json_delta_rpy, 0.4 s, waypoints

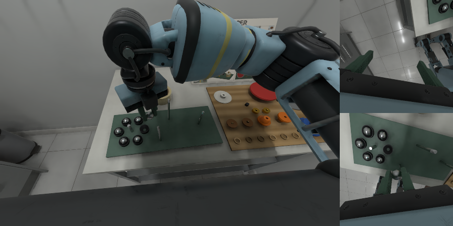R 411 42 156, -1 0 -100, 47 -88 0, 24. L 304 408 260, 0 0 -100, -48 -88 0, 110. Base. Head -5 54. Camera 205 -5 445, 58 -5 -81, -8 -100 0

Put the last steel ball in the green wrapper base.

{"right": {"position": {"x": 24.4, "y": 41.4, "z": -67.3}, "rotation": {"roll": 0.0, "pitch": -0.1, "yaw": 3.4}, "grip": 0.18}, "left": {"position": {"x": -0.1, "y": 0.0, "z": 0.3}, "rotation": {"roll": -0.1, "pitch": 0.0, "yaw": 0.0}}, "base": {"forward": -0.1, "left": -0.1, "turn_left": 0.0}}
